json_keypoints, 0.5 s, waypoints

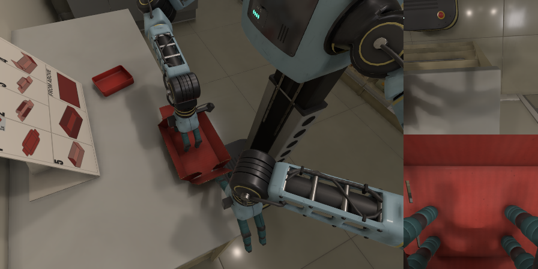R 342 6 16, 0 0 -100, 1 100 0, 68, tips 18 -41 131, 19 43 131, -19 42 131, -19 -43 131. L 320 292 65, -5 1 -100, 7 100 1, 112, tips 19 86 119, 19 -88 118, -19 -89 117, -19 87 118. Base. Camera 483 386 633, -26 -49 -83, -90 43 3
{"right": {"points": [342.3, 6.6, 135.9, 342.2, -37.4, 15.9, 342.8, 50.4, 15.8], "thumb": [18.5, -41.4, 131.1], "index": [18.6, 42.6, 131.0], "middle": [-18.6, 41.8, 131.1], "ring": [-18.6, -42.5, 131.2]}, "left": {"points": [326.4, 291.0, 184.6, 324.9, 357.9, 65.2, 315.1, 226.6, 64.3], "thumb": [18.9, 85.7, 118.9], "index": [18.6, -87.6, 118.0], "middle": [-18.6, -88.8, 117.0], "ring": [-18.6, 86.9, 118.3]}, "base": [0.0, 0.0, 0.000]}

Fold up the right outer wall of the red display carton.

{"right": {"points": [337.2, -28.3, 203.3, 336.6, -81.0, 83.5, 337.4, 23.5, 83.1], "thumb": [18.2, -50.1, 131.2], "index": [18.6, 50.9, 131.3], "middle": [-18.6, 50.7, 131.7], "ring": [-18.6, -49.8, 131.3]}, "left": {"points": [340.4, 229.8, 235.0, 341.8, 304.7, 120.4, 339.7, 173.5, 110.3], "thumb": [18.9, 60.8, 131.3], "index": [18.6, -65.3, 131.3], "middle": [-18.6, -63.8, 130.8], "ring": [-18.6, 64.0, 131.1]}, "base": [-0.1, 0.0, 0.000]}
